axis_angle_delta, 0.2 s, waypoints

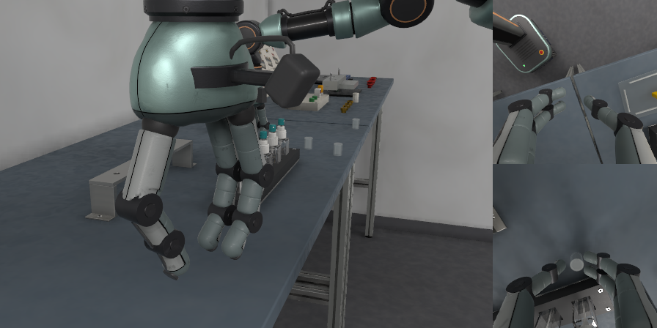R 425 -454 880, 0 0 -100, -58 -81 0, 26, tips 0 -22 145, 12 21 147, -12 21 146. L 421 333 1013, 0 0 -100, 60 80 0, 26, tips 0 22 146, 12 -21 146, -12 -21 147. Base. Camera 374 656 1164, 5 -96 -28, -100 -5 0

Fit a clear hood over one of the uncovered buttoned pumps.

right position: 0.0 0.0 -0.4; rotation: -0.51 -0.84 0.18 0.2; gripper: 2.6; thumb: 0.0 0.0 0.0; index: 0.0 0.0 0.0; middle: 0.0 0.0 0.0
left position: 0.0 0.0 0.0; rotation: -0.98 -0.18 0.06 0.2; gripper: 2.6; thumb: 0.0 0.1 0.0; index: 0.0 0.0 0.0; middle: 0.0 -0.1 0.0
base: 0.0 0.1 0.0
